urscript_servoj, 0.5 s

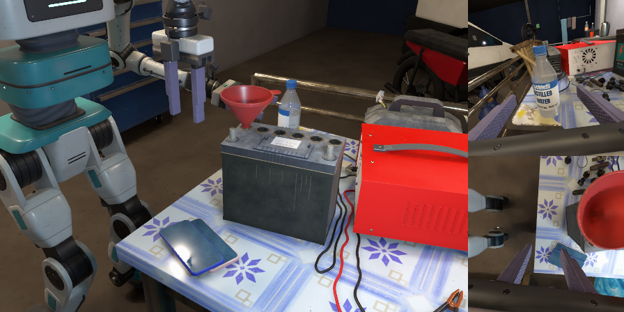R joints 125 -4 -133 77 -40 63 149, 480 12 244, 0 0 -100, 100 -7 0, 60. L joints -36 18 18 111 -44 -1 -110, 431 447 98, 97 18 -17, 18 -98 0, 128. Torso joints 354. Camera 1029 -608 590, -50 72 -48, 83 56 0
servoj([2.1805, -0.0717, -2.3213, 1.3521, -0.6961, 1.1030, 2.5953]) # right
rq_move(135) # right
servoj([-0.6280, 0.3216, 0.3167, 1.9425, -0.7628, -0.0194, -1.9266]) # left
rq_move(0) # left
set_torso([0.354])

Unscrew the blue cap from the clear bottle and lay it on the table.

servoj([2.1806, -0.0711, -2.3210, 1.3525, -0.6964, 1.1030, 2.5944]) # right
servoj([-0.4025, 0.3980, 0.2214, 1.7380, -0.7662, -0.0469, -1.9106]) # left
